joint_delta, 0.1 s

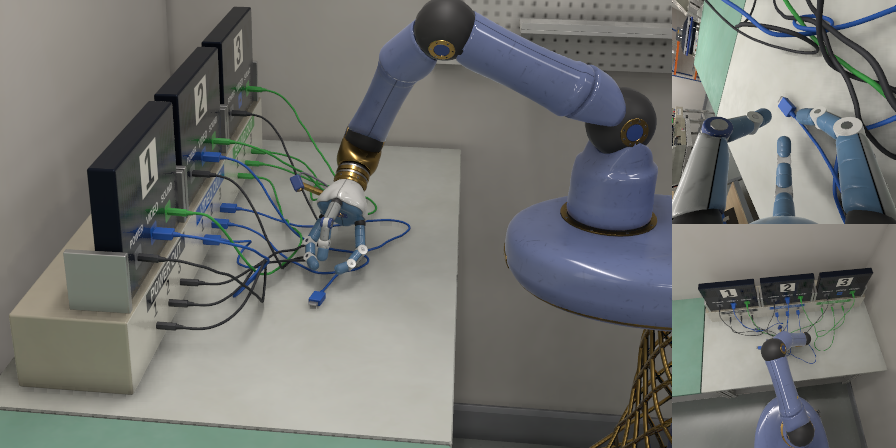R joints -18 57 -39 109 93 84 24, 529 102 851, 17 79 -59, -12 -58 -81, 34, tips 0 -25 147, 22 12 146, -22 13 146. Torso joints 524. Base. Camera 338 1647 1645, 10 -90 -42, -99 -12 1

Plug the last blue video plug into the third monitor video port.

R474518515495533483506501t500500500i500500500m500500500 T501 B500500500
